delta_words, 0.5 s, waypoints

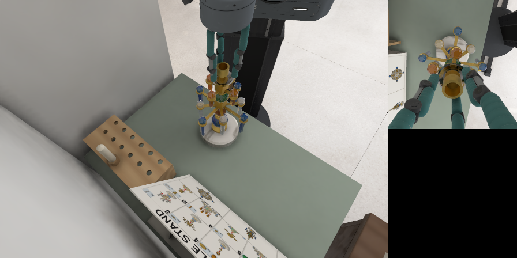R 44 396 396, 0 100 0, -16 0 99, 45. Base. Camera 706, -6 86 50, 100 7 0

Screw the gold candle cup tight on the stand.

R right 0 tipaway 0 close 16 B500500500
